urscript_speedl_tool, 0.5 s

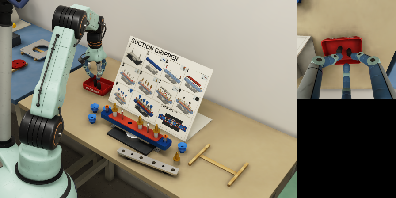R -214 1051 1669, -1 100 -1, -38 0 93, 26, tips 0 -21 146, 18 11 146, -18 10 147. Base. Camera 1966, 1 58 82, 100 -2 0

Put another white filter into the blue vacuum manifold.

speedl(in_tool([0.006, 0.208, 0.002, 0.00, 0.00, 0.00]), a=5)
rq_move(208)
set_thumb([0.000, 0.000, 0.000])
set_index([0.000, 0.000, 0.000])
set_middle([0.000, 0.000, 0.000])
set_base([0.000, 0.000, 0.000])
